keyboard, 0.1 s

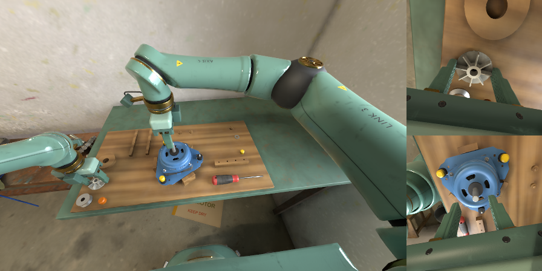R -106 330 277, 0 100 -1, -12 1 99, 47. L -403 496 207, -1 100 0, 99 1 12, 58. Base. Camera 522, 0 75 66, 100 0 0

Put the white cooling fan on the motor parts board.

R> f6 w1 L> x10
